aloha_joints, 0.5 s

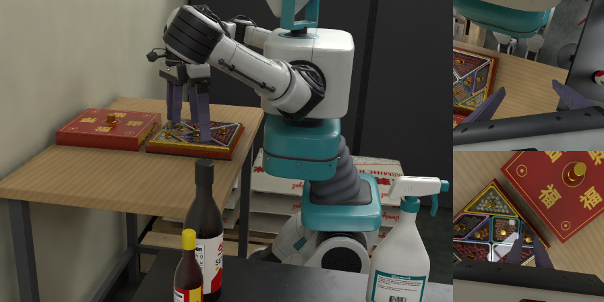R joints 95 44 -88 108 94 -92 21, 445 -177 56, 3 3 -100, 67 -74 0, 26. L joints 129 45 -103 129 -54 85 102, 285 147 143, -8 -4 -100, -39 92 0, 128. Torso joints 264. Base. Camera 3 1379 562, 16 -92 -36, -98 -18 3
[2.258, 0.791, -1.798, 2.247, -0.943, 1.479, 1.772, 1.00, 1.662, 0.773, -1.539, 1.877, 1.647, -1.600, 0.370, 0.20, 0.264, 0.000, 0.000, 0.000]

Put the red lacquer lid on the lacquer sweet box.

[2.258, 0.791, -1.798, 2.247, -0.943, 1.479, 1.771, 1.00, 1.734, 0.672, -1.489, 1.691, 1.704, -1.694, 0.389, 0.29, 0.264, 0.000, 0.000, 0.000]
